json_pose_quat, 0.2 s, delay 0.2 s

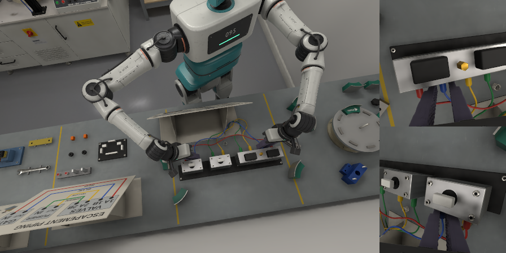R 424 -344 54, 20 48 -85, -33 -78 -52, 11. L 547 -50 55, -8 -23 -97, -37 -90 24, 23. Base. Camera 593 -418 894, -35 14 -93, 52 85 -6
{"right": {"position": [0.424, -0.344, 0.054], "rotation": [0.267, -0.943, 0.191, -0.050], "gripper": 0.011}, "left": {"position": [0.547, -0.050, 0.055], "rotation": [0.120, 0.974, -0.193, -0.017], "gripper": 0.023}, "base": [0.000, 0.000, 0.000]}

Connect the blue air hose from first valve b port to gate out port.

{"right": {"position": [0.426, -0.345, 0.054], "rotation": [0.266, -0.943, 0.191, -0.053], "gripper": 0.023}, "left": {"position": [0.547, -0.050, 0.054]}}
